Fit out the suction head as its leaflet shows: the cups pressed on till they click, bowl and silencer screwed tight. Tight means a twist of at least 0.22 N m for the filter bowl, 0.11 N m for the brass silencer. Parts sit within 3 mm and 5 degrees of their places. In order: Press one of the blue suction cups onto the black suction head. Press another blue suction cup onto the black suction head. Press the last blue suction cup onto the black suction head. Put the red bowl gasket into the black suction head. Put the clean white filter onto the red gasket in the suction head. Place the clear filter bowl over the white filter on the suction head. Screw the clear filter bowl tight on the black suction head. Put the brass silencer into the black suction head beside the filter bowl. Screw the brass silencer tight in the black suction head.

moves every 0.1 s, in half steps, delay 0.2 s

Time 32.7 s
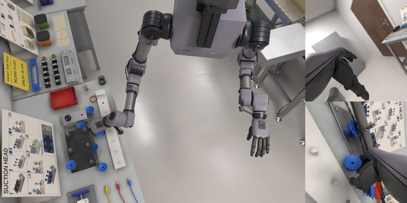C560 R426821392476586544412500452027t515523623i522568623m505562623r489541561l473539555e480771460 L623779351494587450509550586096t515512623i526395624m505394625r484394622l460398603e635765475

Rt500493502i502520502m500519501r500500502l500499502
Rt500491502i502521502m500518501
Rt500489502i502522502m500519500
Rt500487502i502523502m500519500
Rt500485501i502524501m500520499
Rt500484501i502525501
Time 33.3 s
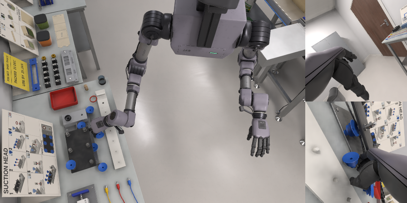C560 R427821392476586545412500452029t515527624i523571624m505570625r489540566l473537559e480771461 L623779352494587450509550586096t515512623i526395624m505394625r484394622l460398603e635765475

Rt500482501i502526501m500521499
Rt500480501i503527501m500522500
Rt500478501m500523500
Rt500477501i503528501m500524500
Rt500475501m500524499
Rt500474501m500525499
Rt501472500i503527499m500526498
Rt501471500
Rt501470500m500527498
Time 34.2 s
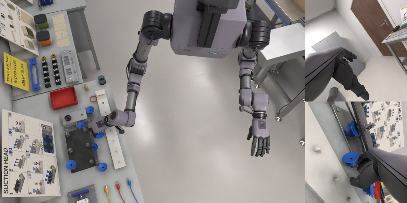C560 R427821392475586544413499451031t515527624i523574625m505570625r489540566l473537559e480771461 L624779352494587450509550586096t515512623i526395624m505394625r484394622l460398603e635765475

Rt501468500i502525499m500527499
Rt501466500
Rt501465500
Rt502464500i502522500m500527499
Rt502463500i502520500
Rt503463499i502519500
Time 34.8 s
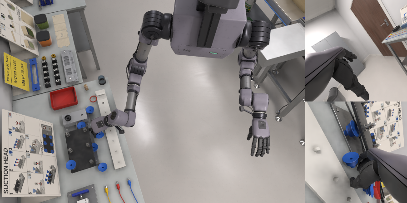C560 R427821392475586544413499452034t514526623i523580625m505571625r489540566l473537559e480771461 L624779352494587450509550586096t515512623i526395624m505394625r484394622l460398603e635765475

Rt503464499i502519500
Rt504466499i502518500
Rt504468499
Rt505469500i502517500m500527498
Rt506471500
Rt506473500i502516500
Rt507474500
Rt507476501i501515501
Rt507477501
Rt508478501i501514501
Rt508479501
Ri501513501
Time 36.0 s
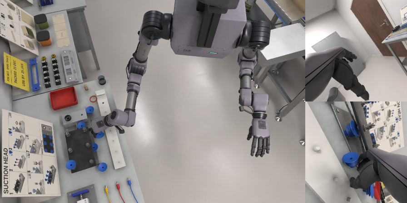C560 R427821392474586543413499451034t515526622i523579625m505570625r489540566l473537559e480771461 L624779352494587450509550586096t515512623i526395624m505394625r484394622l460398603e635765475

Rt508480501
Rt508480501i501512501
Rm500528499
Rt508480501i501511501
hold
hold
Ri501510501
Rt508481502
Ri501509501
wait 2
Ri501508501
Rm500527498
Ri501507501
hold
Ri501506502
Ri501506501
hold
R487500495t501486503i500498500m500507501
R490492501t499493504i499495500m500502501
R494474503t499497504i499494500m500500501
R499448501500504500500t499495502i499494499
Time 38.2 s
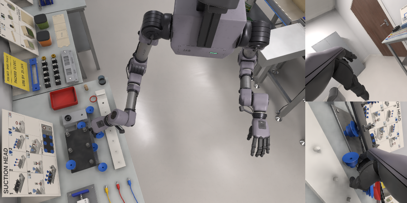C560 R427821392474586543413499450033t517526621i523579626m505569624r489540566l473537559e480771462 L623779351494587450509550586096t515512623i526395624m505394625r484394622l460398603e635765475

R502436490500506506500t499500501i499494500
R505450470501508516500t499504499i500497499m500500499
R506470461501510521500t500511498i500495499m500495498r500500498l500500498
R506482463500510520500t500501500i500499500m500501500r500500501l500500501
R502490476498506516500m500502501r500500501l500500501
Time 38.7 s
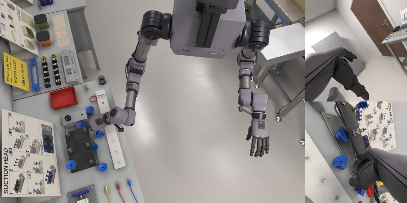C560 R426810390472585544412495453030t515524624i523570625m505568625r489540566l473537559e481771459 L623779351494586450509550586096t515512623i526395624m505394625r484394622l460398603e635765475

R499496487r500500501l500500501
R499500496501500504500
R499500499
hold
hold
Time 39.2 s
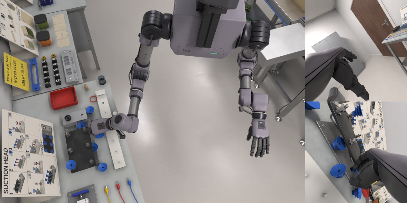C560 R427807384464581546411485457028t515525624i522569625m505569625r489540566l473537560e485772452 L623779351494586450509550586096t515512623i526395624m505394625r484394622l460398603e635765475

hold
R506510497t500497500i500503500m500503500
R509520492t500493500i501506500m500506500
R512524489t500491500i501508500m500508500
R512524489m500506500
R509524489
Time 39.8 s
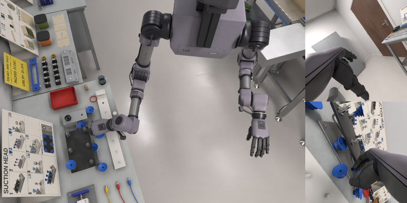C560 R428809384464581546411485457034t515523624i523572625m505572625r489540566l473537560e487772451 L623779351494586450509550586096t515512623i526395624m505394625r484394622l460398603e635765475

R504524490
R502522490
R500522492
R499522493m500503500
R496520493
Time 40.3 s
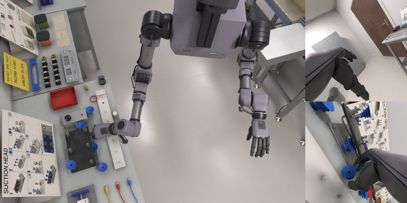C560 R430815381464581546411484457046t515516624i523577625m505576625r489540566l473537560e489773448 L623779351494586450509550586096t515512623i526395624m505394625r484394622l460398603e635765475

R494516494m500505501
Rm500506501
R494514500502500496500t504500501m500507501
Rt506500501m500507500
Rt507500501m500507500
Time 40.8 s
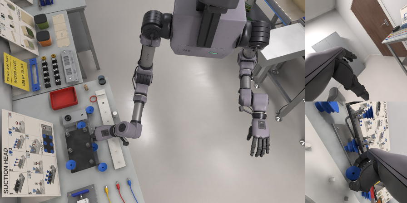C560 R430818380463581545411483458046t511516624i523577625m505575626r489540566l473537560e490773446 L623779351494587450509550586096t515512623i526395624m505394625r484394622l460398603e635764475

Rm500508500
Rt506502500i500498500m500501500
Rt505503500i500499500m500499500
Rt505512498i500495499m500494498r500500498l500500498
Rt505522496i499490498m500491497r500500497l500500497
R493510501t507526495i499488498m500490497r500500497
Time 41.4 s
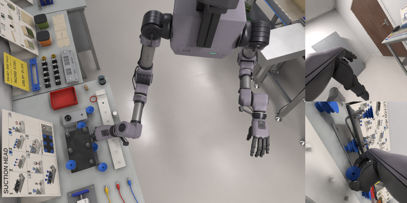C560 R430818379463581545411483458045t511516624i523576625m505574626r489540566l473537560e490773446 L623780351494587450509550586096t515512623i526395624m505394625r484394622l460398603e635765475

Rt504514498i499493499m500496499r500500497l500500498
Rt503508500i500497500m500498500r500500497l500500498
Rt503506500i500498500m500500499r500500497l500500498
Rt503504500i500499500m500501500r500500497l500500498
Rt502502500i500499500r500501498l500501498
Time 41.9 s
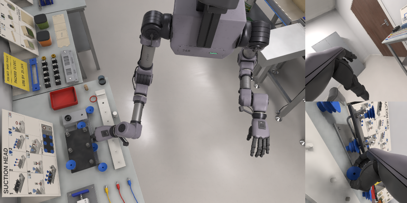C560 R430819379463581546411484457037t511520624i523574625m505570625r489540561l473537556e490773446 L623779351494586450509550586096t515512623i526395624m505394625r484394622l460398603e635765475

Rt502501500i501500500m500502500r500502499l500501499
Rt503500500r500501501l500501501
R491506505m500502500r500500503l500500502
R490506507t503499501i500501500r500499503l500500503
Rm500503500r500499503
Ri500499500
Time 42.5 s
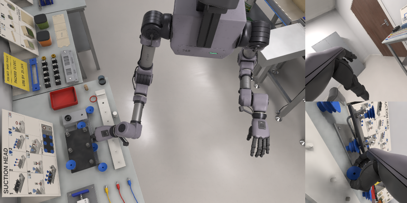C560 R430819379463581545411484457038t511520623i523575625m505570625r488541560l473538555e490773446 L623779351494586450509550586096t515512623i526395624m505394625r484394622l460398603e635765475

Ri500499500r500500502l500499501
hold
Ri500501500
Rr500500501l500500501
Rt502500500i500499500m500501500
Rt503508499i500494500m500497499r500500499l500501500
Rt503519496i499489498m500492497r500500497l500500498
Rt504527493i499486497m500488495
Rr500500497l500500498
